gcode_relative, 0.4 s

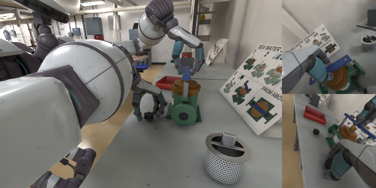R 558 -54 29, 0 0 -100, 85 53 0, 56, tips 22 20 153, 30 96 154, 6 96 155. L 714 12 191, 0 0 -100, -97 23 0, 23, tips 21 -36 153, 29 -79 154, 5 -80 154. Camera 574 -556 323, -8 92 -38, 100 7 -4

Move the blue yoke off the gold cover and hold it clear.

T1 G91 G1 X0.0 Y0.0 Z0.0 A0.0 B0.0 C0.0 S56.0
T2 G91 G1 X0.5 Y-0.7 Z18.5 A0.0 B0.0 C0.0 S7.5
